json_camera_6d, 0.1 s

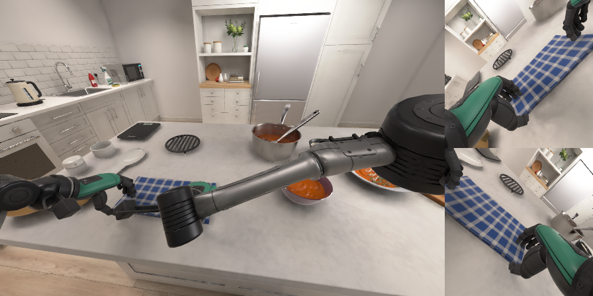R -68 176 415, 2 77 64, 2 -64 77, 45, tips 15 17 124, 21 77 125, 4 76 125, -12 77 122, -28 79 109. L -298 162 443, 7 77 64, -37 61 -70, 44, tips 15 -17 124, 21 -76 125, 4 -77 125, -12 -76 122, -27 -79 109. Camera 403, -2 -85 -53
{"right": {"position": [-0.068, 0.176, 0.415], "rotation": [-0.999, 0.004, 0.032, 0.022, -0.639, 0.769], "gripper": 0.045, "thumb": [0.015, 0.017, 0.124], "index": [0.021, 0.077, 0.125], "middle": [0.004, 0.076, 0.125], "ring": [-0.012, 0.077, 0.122], "little": [-0.028, 0.079, 0.109]}, "left": {"position": [-0.298, 0.162, 0.443], "rotation": [0.928, 0.186, -0.322, -0.366, 0.614, -0.699], "gripper": 0.044, "thumb": [0.015, -0.017, 0.124], "index": [0.021, -0.076, 0.125], "middle": [0.004, -0.077, 0.125], "ring": [-0.012, -0.076, 0.122], "little": [-0.027, -0.079, 0.109]}}

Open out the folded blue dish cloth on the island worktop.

{"right": {"position": [-0.067, 0.185, 0.420], "rotation": [-1.000, 0.004, 0.031, 0.021, -0.647, 0.762], "gripper": 0.045, "thumb": [0.015, 0.016, 0.125], "index": [0.021, 0.077, 0.125], "middle": [0.004, 0.076, 0.125], "ring": [-0.012, 0.077, 0.122], "little": [-0.027, 0.079, 0.109]}, "left": {"position": [-0.297, 0.172, 0.449], "rotation": [0.931, 0.184, -0.316, -0.360, 0.609, -0.707], "gripper": 0.044, "thumb": [0.015, -0.017, 0.124], "index": [0.021, -0.077, 0.125], "middle": [0.004, -0.077, 0.125], "ring": [-0.012, -0.077, 0.122], "little": [-0.027, -0.079, 0.109]}}
